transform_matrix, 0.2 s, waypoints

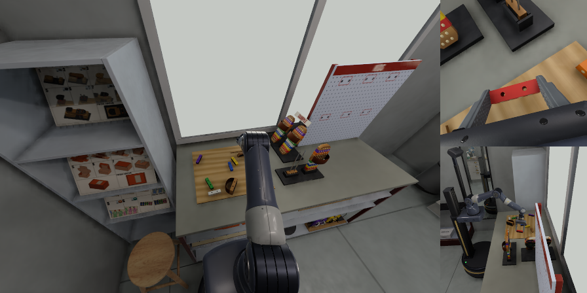R 625 -273 82, -17 -59 -79, -96 29 -1, 75. Base. Head -12 43. Camera 23 136 843, 72 -15 -68, -20 -98 0
matrix: -0.230 -0.958 -0.172 0.625 -0.753 0.287 -0.592 -0.273 0.617 -0.006 -0.787 0.082; gripper: 0.075
base: 0.000 0.000 0.000
head: -0.205 0.749

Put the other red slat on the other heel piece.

matrix: -0.229 -0.957 -0.176 0.624 -0.752 0.289 -0.592 -0.272 0.618 -0.003 -0.786 0.095; gripper: 0.064
